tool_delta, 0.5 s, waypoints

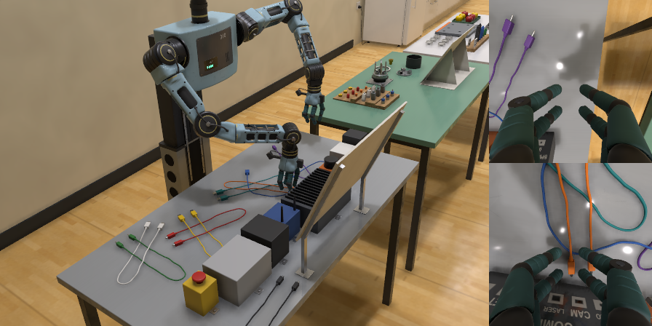R 113 1007 1597, -5 100 2, 43 0 90, 23, tips 19 -20 131, 19 19 131, -19 19 131, -19 -20 131. L 261 930 2020, 0 100 0, 61 0 80, 24, tips 19 20 131, 19 -20 131, -19 -21 131, -19 21 131. Base. Camera 1051, -3 49 87, 100 6 0

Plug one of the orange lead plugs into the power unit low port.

R498500529500501500487t500507500i500493500m500493500r500507500 L500500499500500500501t500501500i500500500m500499500r500500500 B500500500
